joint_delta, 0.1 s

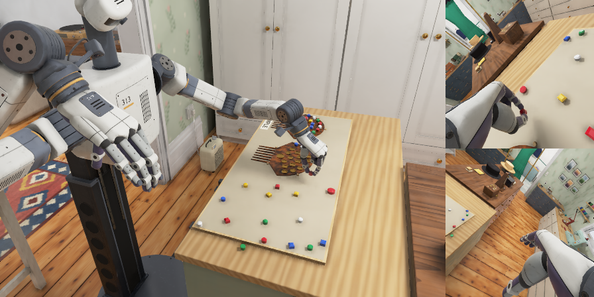R joints 121 83 -70 113 -85 103 -149, 400 -400 442, 0 0 -100, 100 0 0, 96, tips 15 -12 123, 21 106 124, 4 106 125, -13 107 122, -28 104 102. L joints 40 40 -36 95 44 -70 16, 626 246 62, 1 0 -100, -97 26 -1, 4, tips 15 -33 124, 16 -58 125, 7 -45 63, -10 -42 56, -22 -41 51. Torso joints 722. Base. Camera 738 -768 759, -34 78 -52, 92 38 -4

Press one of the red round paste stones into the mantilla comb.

R500500500500500500500500 L463575542500571533441496t501488496i502513495m500500500r500500500l500500500 B500500500
